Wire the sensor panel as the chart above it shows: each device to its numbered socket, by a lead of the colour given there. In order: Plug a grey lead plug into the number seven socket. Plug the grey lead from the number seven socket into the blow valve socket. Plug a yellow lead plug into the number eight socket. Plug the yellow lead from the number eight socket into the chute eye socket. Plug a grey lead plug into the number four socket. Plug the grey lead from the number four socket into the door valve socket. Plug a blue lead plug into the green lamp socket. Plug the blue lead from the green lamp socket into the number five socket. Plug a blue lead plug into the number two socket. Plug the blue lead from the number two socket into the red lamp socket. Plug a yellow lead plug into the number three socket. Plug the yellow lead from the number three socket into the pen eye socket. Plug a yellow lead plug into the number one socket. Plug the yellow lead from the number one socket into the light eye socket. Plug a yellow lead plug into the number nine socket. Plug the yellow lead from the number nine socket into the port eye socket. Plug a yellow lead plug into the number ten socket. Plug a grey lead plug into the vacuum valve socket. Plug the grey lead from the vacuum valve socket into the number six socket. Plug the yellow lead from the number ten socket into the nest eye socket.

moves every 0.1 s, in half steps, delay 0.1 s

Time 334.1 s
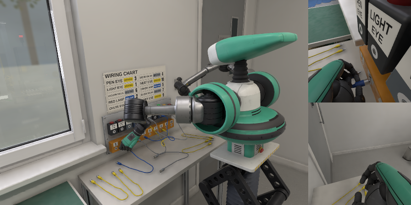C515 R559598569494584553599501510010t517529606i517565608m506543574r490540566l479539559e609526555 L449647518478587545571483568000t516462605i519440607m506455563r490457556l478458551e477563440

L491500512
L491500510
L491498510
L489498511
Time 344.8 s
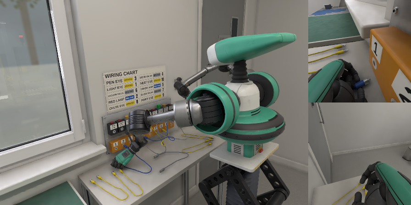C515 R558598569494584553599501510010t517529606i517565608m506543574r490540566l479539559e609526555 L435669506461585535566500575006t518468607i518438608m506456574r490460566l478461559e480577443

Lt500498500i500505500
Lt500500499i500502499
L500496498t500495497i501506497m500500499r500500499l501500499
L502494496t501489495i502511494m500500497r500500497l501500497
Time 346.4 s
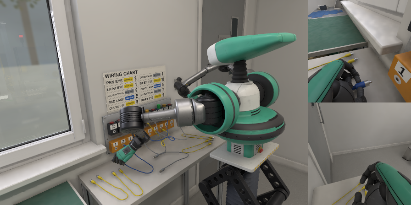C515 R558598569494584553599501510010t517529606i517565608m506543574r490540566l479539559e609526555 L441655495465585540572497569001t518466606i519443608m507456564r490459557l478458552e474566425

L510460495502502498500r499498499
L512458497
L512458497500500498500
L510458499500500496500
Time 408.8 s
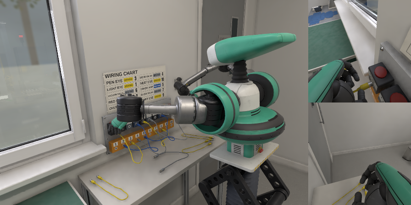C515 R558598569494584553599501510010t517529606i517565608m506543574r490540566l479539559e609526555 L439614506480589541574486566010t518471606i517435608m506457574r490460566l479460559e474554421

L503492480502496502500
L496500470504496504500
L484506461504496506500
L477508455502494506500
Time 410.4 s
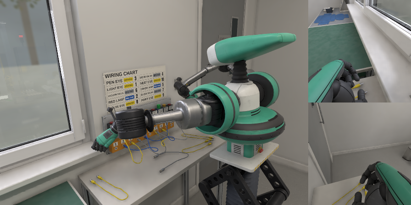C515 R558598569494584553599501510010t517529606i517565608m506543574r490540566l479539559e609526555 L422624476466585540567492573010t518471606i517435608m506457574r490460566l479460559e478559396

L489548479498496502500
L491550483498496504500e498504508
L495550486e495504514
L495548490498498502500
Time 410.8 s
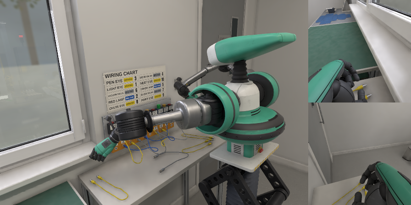C515 R558598569494584553599501510010t517529606i517565608m506543574r490540566l479539559e609526555 L420635472464585538566495575010t518471606i517435608m506457574r490460566l479460559e478561397

L496548492498498502500
L496544498498498502500
L496544502498498502500
L496546506
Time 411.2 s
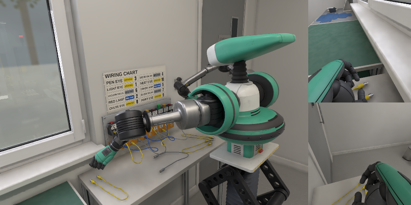C515 R558598569494584553599501510010t517529606i517565608m506543574r490540566l479539559e609526555 L419645470462585536565497576010t518471606i517435608m506457574r490460566l479460559e477563401

L496548506498500502500
L496546506
L496540506498500502500
L496534506
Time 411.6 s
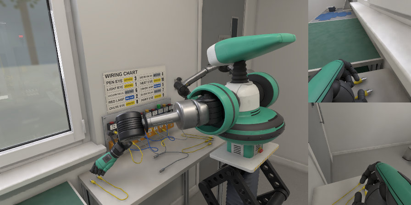C515 R558598569494584553599501510010t517529606i517565608m506543574r490540566l479539559e609526555 L418655472461585535565498576010t518471606i517435608m506457574r490460566l479460559e475567408

L496528504
L496522502
L496514502
L498508502
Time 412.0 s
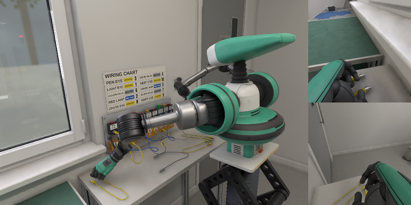C515 R558598569494584553599501510010t517529606i517565608m506543574r490540566l479539559e609526555 L417661472461585535565499576010t518471606i517435608m506457574r490460566l479460559e475570412

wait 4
L500500498
hold
L502502500
L502502500498498502500
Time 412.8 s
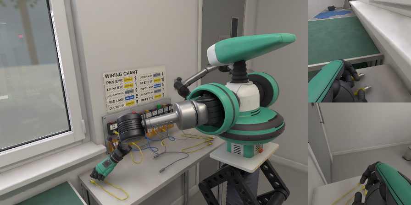C515 R558598569494584553599501510010t517529606i517565608m506543574r490540566l479539559e609526555 L416662472461585535565499576010t518471606i517435608m506457574r490460566l479460559e475570413

L502504502
L502504502
L504506502
L502506502
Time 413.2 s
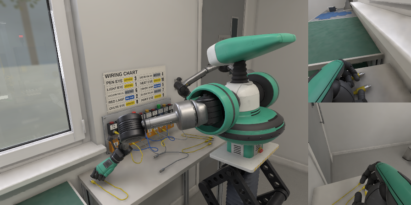C515 R558598569494584553599501510010t517529606i517565608m506543574r490540566l479539559e609526555 L417663473460585533564500577010t518471606i517435608m506457574r490460566l479460559e475571414

L502508502500498500500
L502510502
L504510502
L502508504
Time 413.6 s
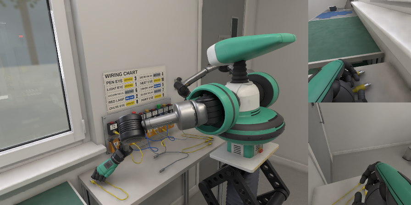C515 R558598569494584553599501510010t517529606i517565608m506543574r490540566l479539559e609526555 L417665473459585533563500577010t518471606i517435608m506457574r490460566l479460559e475572415

L502506504
L504504504
L506504504
L506506506
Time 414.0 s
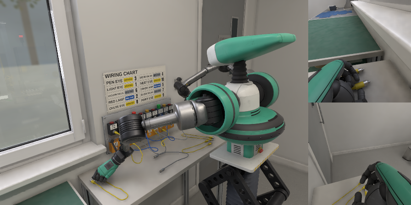C515 R558598569494584553599501510010t517529606i517565608m506543574r490540566l479539559e609526555 L418666474459585533563500577010t518471606i517435608m506457574r490460566l479460559e475573417

L506508504
L506508504
L504508504
L502508502
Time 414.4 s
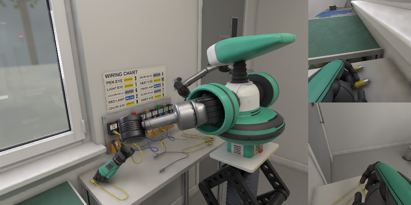C515 R558598569494584553599501510010t517529606i517565608m506543574r490540566l479539559e609526555 L419668475459585533563500577010t518471606i517435608m506457574r490460566l479460559e475574418

L502506500
L500506500
hold
L500500500
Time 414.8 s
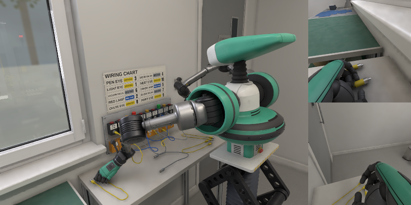C515 R558598569494584553599501510010t517529606i517565608m506543574r490540566l479539559e609526555 L419669475459585533563500577010t518471606i517435608m506457574r490460566l479460559e475575419

hold
hold
hold
Lm499500501
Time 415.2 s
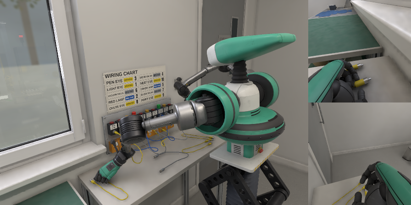C515 R558598569494584553599501510010t517529606i517565608m506543574r490540566l479539559e609526555 L419669475459585533563500577010t518471606i517435608m506457574r490460566l479460559e475574419

L500500500
Lt500497500i501504500
Lt500495500i501505500
L500500498m501500500
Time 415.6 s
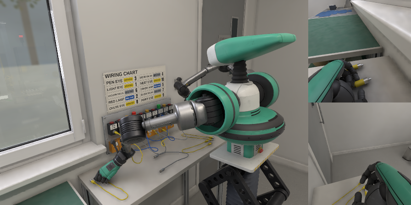C515 R558598569494584553599501510010t517529606i517565608m506543574r490540566l479539559e609526555 L419669475459585533563500577008t518470606i518436608m506457574r490460566l479460559e475574419

Li500499500
L498500496i499498500
Lt499499500
Lt500498500
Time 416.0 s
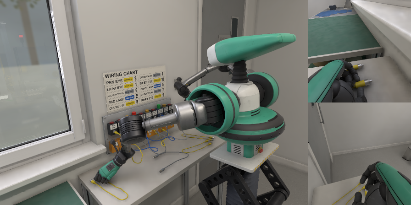C515 R558598569494584553599501510010t517529606i517565608m506543574r490540566l479539559e609526555 L419669475459585533563500577004t518466606i518437608m507457574r490460566l479460559e475574418

L500500498t500497500
hold
L498500498
Lt500501499i501503499
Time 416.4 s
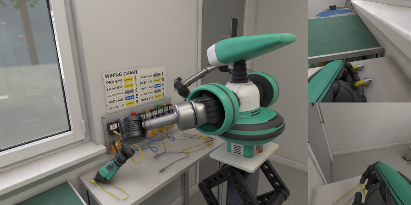C515 R558598569494584553599501510010t517529606i517565608m506543574r490540566l479539559e609526555 L419669475459585533564500577002t518464607i518437608m507457574r490460566l479460559e475574418

Lt500499498i501505498m500500497r500500498l500500498
Lt500496497i501508497r500500497
Lt500497498i500504498m500500497l501500497
Lt500499499i500502499m500500497r500500497
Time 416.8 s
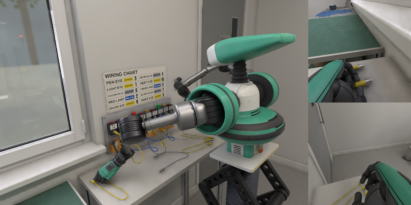C515 R558598569494584553599501510010t517529606i517565608m506543574r490540566l479539559e609526555 L419669474459585533563500577001t518464606i518440607m507457571r490460564l478460557e475574418

Lm500500497r500500497l501499498
Lm500500497l500500498
Lm500500497r500499498l500500498
hold
Lt500496499i500503499m500499498r500499499l500499499
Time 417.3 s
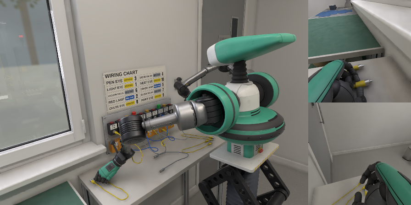C515 R558598569494584553599501510010t517529606i517565608m506543574r490540566l479539559e609526555 L419669474459585533563500577002t518465605i518440607m507457567r490459560l479460554e475574418

L502494500t501495498i501505498m500499498r500499498l500499499
L504488498t501494498l500499498
L504484498m500499498r500499498
L504480498r500499498l500499498
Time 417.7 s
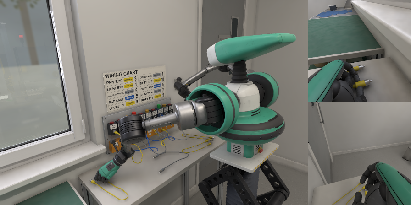C515 R558598569494584553599501510010t517529606i517565608m506543574r490540566l479539559e609526555 L419667474459585533563500577001t518464605i518440607m507456565r490458558l478459552e475574417

L506476498m500499498
L510472499502502498500i501505498
L514468501504504496500
L518466499506502496500
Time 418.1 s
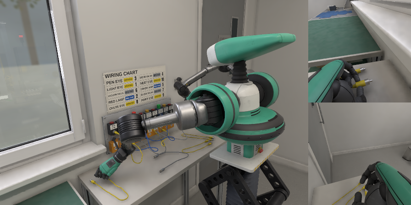C515 R558598569494584553599501510010t517529606i517565608m506543574r490540566l479539559e609526555 L421662474460585534564499577002t518464606i518440607m507455563r490458557l478458551e475571414

L524466501506502494500
L526466505506504494500
L526470507506504494500t501494497i501506497r499499499
L526474509506504494500i501505498
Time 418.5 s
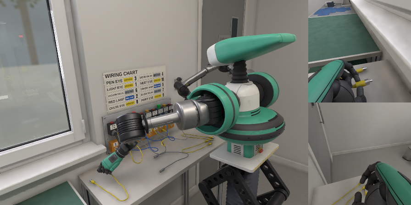C515 R558598569494584553599501510010t517529606i517565608m506543574r490540566l479539559e609526555 L426655475464585539566493575002t518464606i519440607m507455563r490457556l478458551e476568407

L523478513504504494500
L519480517504504494500t500495498
L519482521504504492500
L521484523504504492500
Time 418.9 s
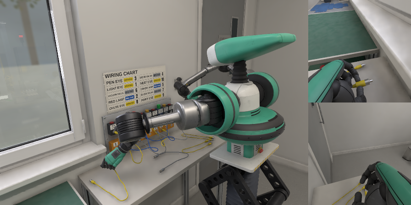C515 R558598569494584553599501510010t517529606i517565608m506543574r490540566l479539559e609526555 L431650478469585543567487573001t518464606i519440607m507455563r489457556l478458551e476566404

L523486525504504492500
L523486525506506492500
L521488525504506492500
L519490523504504494500
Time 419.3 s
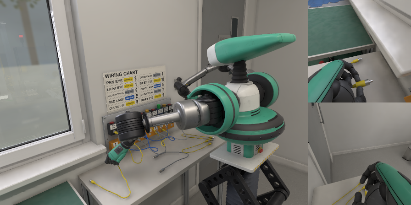C515 R558598569494584553599501510010t517529606i517565608m506543574r490540566l479539559e609526555 L436647484476585548569481570001t517464606i519440607m507455563r489457556l478458551e476565404

L515492521504502494500
L513496517502502496500
L509496513502502498500
L507498510502502498500
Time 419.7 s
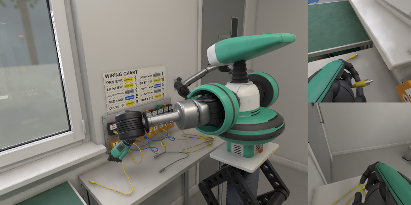C515 R558598569494584553599501510010t517529606i517565608m506543574r490540566l479539559e609526555 L439646488480584550570477568001t517464606i519440607m507455563r489457556l478458551e476565406

hold
hold
hold
hold
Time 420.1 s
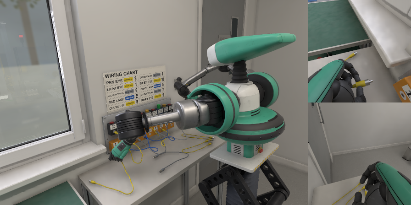C515 R558598569494584553599501510010t517529606i517565608m506543574r490540566l479539559e609526555 L440646489480584550570476567001t517464606i519440607m507455563r489457556l478458551e476565406

hold
hold
hold
hold
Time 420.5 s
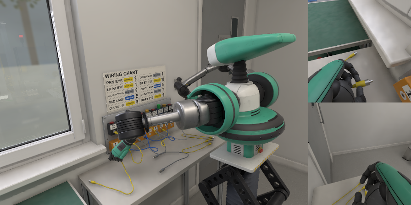C515 R558598569494584553599501510010t517529606i517565608m506543574r490540566l479539559e609526555 L440646489480584550570476567001t517464606i519440607m507455563r489457556l478458551e476565406

hold
hold
hold
hold
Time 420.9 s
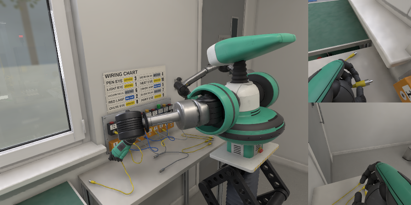C515 R558598569494584553599501510010t517529606i517565608m506543574r490540566l479539559e609526555 L440646489480584550570476567001t517464606i519440607m507455563r489457556l478458551e476565406

hold
hold
hold
Lt502495498
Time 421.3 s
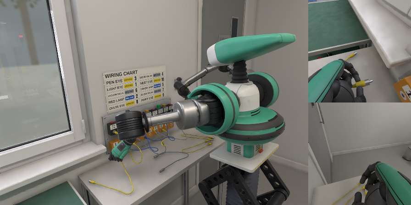C515 R558598569494584553599501510010t517529606i517565608m506543574r490540566l479539559e609526555 L440646489480584550570476567001t517464606i519440607m507455563r489457556l478458551e476565406

hold
hold
hold
hold
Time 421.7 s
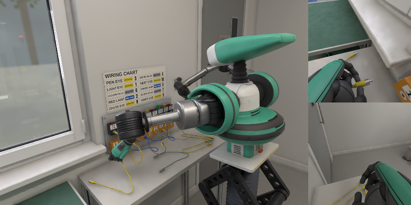C515 R558598569494584553599501510010t517529606i517565608m506543574r490540566l479539559e609526555 L440646489480584550570476567002t518464606i519440607m507455563r489457556l478458551e476565406

L502498504
L506496508500500498500
L507496512e497492516
L505496516498498496500e497492518
L507496520e497498520
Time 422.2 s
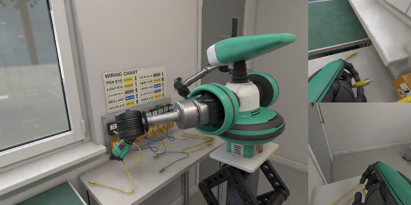C515 R558598569494584553599501510010t517529606i517565608m506543574r490540566l479539559e609526555 L441646491481584550570475567002t518464606i519440607m507455563r489457556l478458551e475564407

L509496523500500496500e497500520
L509498523500500496500
L507498524500498496500
L509500525498498496500
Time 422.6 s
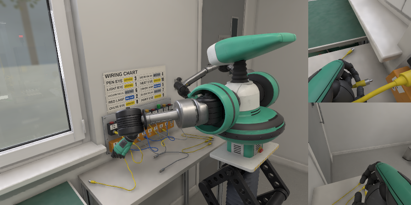C515 R558598569494584553599501510010t517529606i517565608m506543574r490540566l479539559e609526555 L442645495483585550568473568002t518464606i519440607m507455563r489457556l478458551e475564412

L509500525496498494500
L505502524494496494500
L501504522494496496500
L497506518496498498500
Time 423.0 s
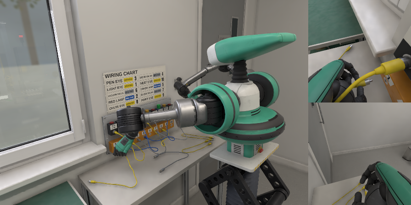C515 R558598569494584553599501510010t517529606i517565608m506543574r490540566l479539559e609526555 L444646500486587548566472570002t518464606i519440607m507455563r489457556l478458551e474564418

L493506514
L491504510
L494502508
L496500504t500494497i500506497
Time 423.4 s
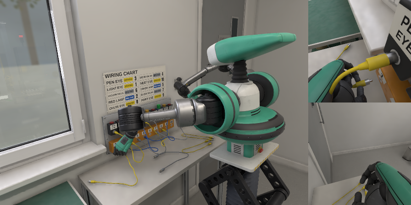C515 R558598569494584553599501510010t517529606i517565608m506543574r490540566l479539559e609526555 L443647504486588546565473571002t518464606i519440607m507455563r489457556l478458551e474565423

Lt500492496i501508496
Lt500491496i501509496
Lt501490495i502510495
Lt501488494i502511494
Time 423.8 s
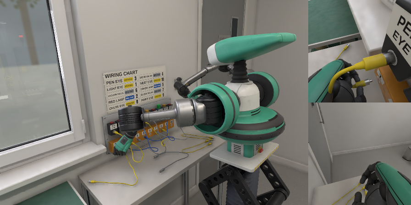C515 R558598569494584553599501510010t517529606i517565608m506543574r490540566l479539559e609526555 L442647504486588546565473571001t517464606i518440607m507455563r489457556l478458551e474565423

Lt502487493i503512493
hold
L500500502
L498500502
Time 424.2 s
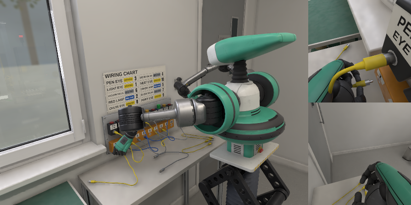C515 R558598569494584553599501510010t517529606i517565608m506543574r490540566l479539559e609526555 L442647504486588546565473571001t517463606i522441607m507455563r489457556l478458551e474565423

L498500504
L498498504
L498498504498502498500
L498498504
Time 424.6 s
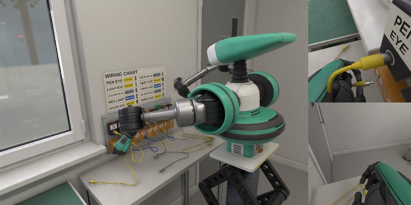C515 R558598569494584553599501510010t517529606i517565608m506543574r490540566l479539559e609526555 L442647505486588546565473571001t517463606i523441607m507455563r489457556l478458551e474565424

L496498504500502500500
L496498504
L496500504
L498500504
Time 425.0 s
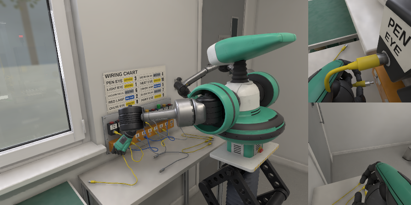C515 R558598569494584553599501510010t517529606i517565608m506543574r490540566l479539559e609526555 L441647505486588546566473570001t517463606i523441607m507455563r489457556l478458551e474565424

L498500504500502498500
L498498504
L496498504
L496498506
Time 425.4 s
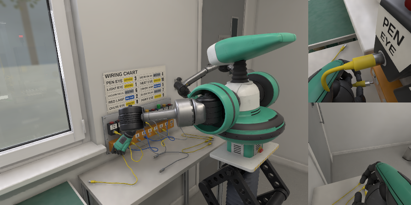C515 R558598569494584553599501510010t517529606i517565608m506543574r490540566l479539559e609526555 L441647506487588547567473570001t517463606i523441607m507455563r489457556l478458551e474566425

L496500504
L498500504
L496498504
L500500500500500500500
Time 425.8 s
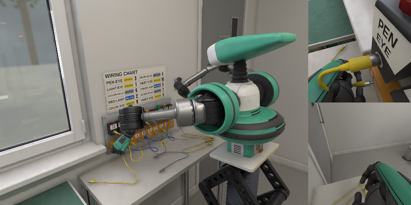C515 R558598569494584553599501510010t517529606i517565608m506543574r490540566l479539559e609526555 L440647507487588547566473570000t516463606i523441607m507455563r489457556l478458551e474566426

hold
L500500500
hold
hold
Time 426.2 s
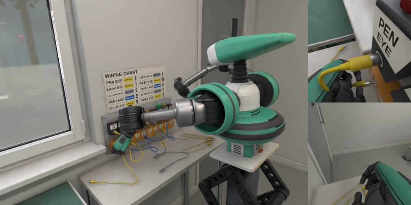C515 R558598569494584553599501510010t517529606i517565608m506543574r490540566l479539559e609526555 L440647507487587547567473570000t516463606i523441607m507455563r489457556l478458551e474566426

hold
hold
L500498500498500498500t503488493i498510495
L500498498t502490495i497509496
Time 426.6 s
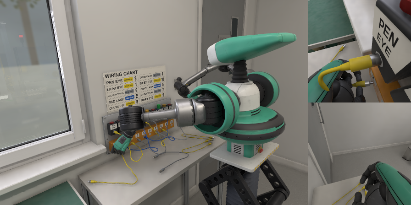C515 R558598569494584553599501510010t517529606i517565608m506543574r490540566l479539559e609526555 L440647507487587547567473570000t516463606i523441607m507455563r489457556l478458551e474566426

Lt502492496i497507497
L502500496t502493496
Li501507497
L500500496t502493496i501506497
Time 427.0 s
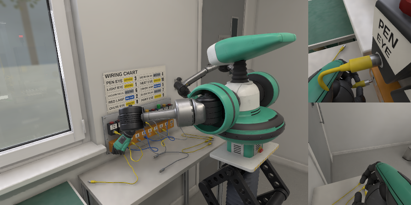C515 R558598569494584553599501510010t517529606i517565608m506543574r490540566l479539559e609526555 L440647507487588546566473570001t517464606i518441607m507455563r489457556l478458551e474566425

Lt501494497
L500500498
L500500498i501505498
hold
